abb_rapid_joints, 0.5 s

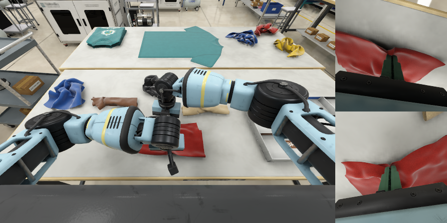R joints 100 7 -97 71 -88 81 73, 485 7 846, -19 3 -98, -15 -99 0, 3. L joints 84 15 -87 116 52 -99 96, 369 3 861, 22 0 -98, 1 100 0, 2. Torso joints 451. Base. Head 0 52. Camera 163 0 1359, 62 0 -79, 0 -100 0
T_ROB_R: MoveAbsJ [99.5,6.7,-97.1,71.3,-87.9,81.5,73.1], vmax, fine, tool0;
T_ROB_R: g_MoveTo 2.6;
T_ROB_L: MoveAbsJ [84.2,15.2,-87.3,116.0,51.9,-98.5,96.4], vmax, fine, tool0;
T_ROB_L: g_MoveTo 2.2;
Set_torso [451.1];
Set_base [0.0,0.0,0.0];
Set_head [0.0,52.0];

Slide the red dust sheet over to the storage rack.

T_ROB_R: MoveAbsJ [101.4,7.4,-96.5,73.5,-87.5,83.1,71.0], vmax, fine, tool0;
T_ROB_R: g_MoveTo 0.0;
T_ROB_L: MoveAbsJ [84.8,15.0,-86.3,116.7,53.1,-99.7,96.7], vmax, fine, tool0;
T_ROB_L: g_MoveTo 0.0;
Set_head [-0.1,52.0];
